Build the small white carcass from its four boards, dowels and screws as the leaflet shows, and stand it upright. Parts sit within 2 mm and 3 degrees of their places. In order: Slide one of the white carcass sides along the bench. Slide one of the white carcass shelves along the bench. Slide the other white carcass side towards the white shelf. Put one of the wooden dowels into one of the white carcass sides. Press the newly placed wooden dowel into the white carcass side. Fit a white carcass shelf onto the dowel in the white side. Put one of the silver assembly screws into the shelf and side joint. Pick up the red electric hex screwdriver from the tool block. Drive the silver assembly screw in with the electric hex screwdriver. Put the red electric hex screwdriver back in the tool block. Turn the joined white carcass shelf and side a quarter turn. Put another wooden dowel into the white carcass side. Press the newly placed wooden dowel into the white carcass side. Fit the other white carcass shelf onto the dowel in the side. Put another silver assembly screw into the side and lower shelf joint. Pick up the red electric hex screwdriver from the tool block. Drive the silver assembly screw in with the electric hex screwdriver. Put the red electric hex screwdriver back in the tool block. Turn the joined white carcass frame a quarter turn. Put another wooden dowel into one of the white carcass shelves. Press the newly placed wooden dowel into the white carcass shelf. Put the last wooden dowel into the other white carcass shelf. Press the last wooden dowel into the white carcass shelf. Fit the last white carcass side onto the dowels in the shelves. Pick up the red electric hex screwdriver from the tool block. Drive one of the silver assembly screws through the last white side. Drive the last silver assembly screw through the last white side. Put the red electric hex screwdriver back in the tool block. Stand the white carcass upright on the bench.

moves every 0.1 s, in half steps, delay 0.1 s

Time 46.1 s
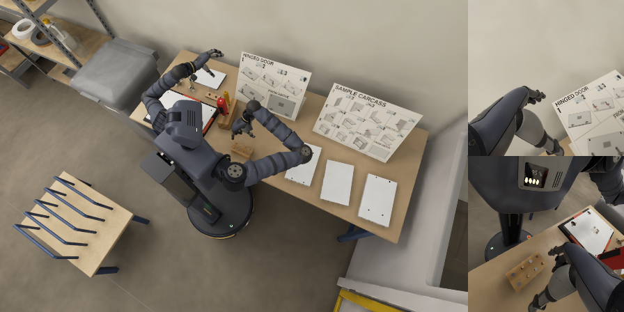C566 R473785404516597484401517502072t515488623i515606624m506544574r490540566l478538560e544756362 L445742492562574526452562438096t515512623i521394624m504394625r487393622l472396602e339771468

R469484503512468519500e492506517
R475486503511474517500e491510514
R481490502510480512500e494508509
R487494501507486508500
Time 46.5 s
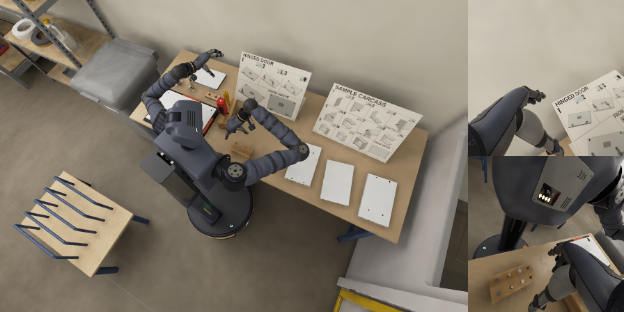C566 R466782405504600497403503478072t515488623i515606624m506544574r490540566l478538560e542759366 L445742492562574526452562438096t515512623i521394624m504394625r487393622l472396602e339771468

R492496500503492505500
hold
hold
hold
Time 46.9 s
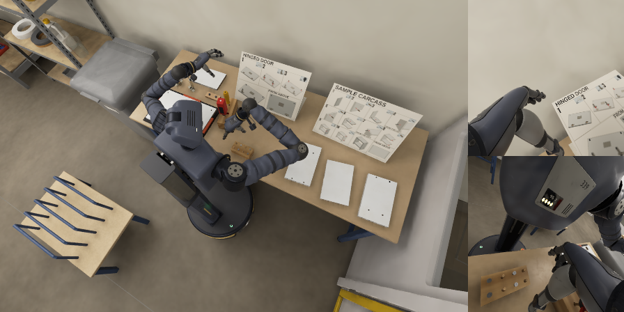C566 R464781405500600500404500471072t515488623i515606624m506544574r490540566l478538560e541759367 L445742492562574526452562438096t515512623i521394624m504394625r487393622l472396602e339771468

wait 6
R500526498t500503501i500495502
R500554498t500511501i500485502
R500562498t500513501i500484501
R500556500500502500500t500512500i500488500
